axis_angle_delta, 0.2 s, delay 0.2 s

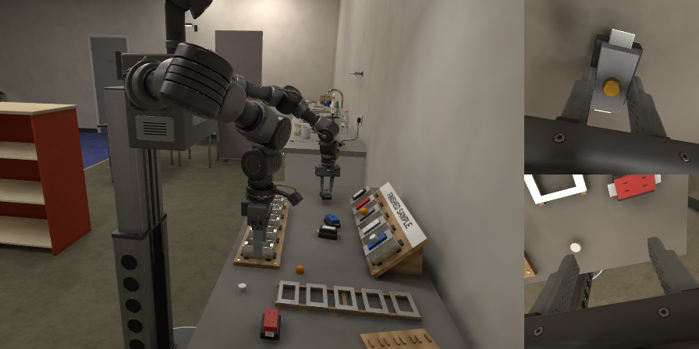R 388 -363 207, 0 0 -100, 2 -100 0, 70. L 576 495 68, 0 0 -100, -98 -18 0, 32. Base. Camera 500 -1132 619, -14 95 -29, 99 15 2

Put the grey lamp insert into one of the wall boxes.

right position: -0.1 0.0 0.0; rotation: 0.18 -0.98 0.11 0.1
left position: -4.9 -7.7 3.2; rotation: -0.01 -0.06 1.00 17.1; gripper: 2.1
base: 0.0 0.0 0.0
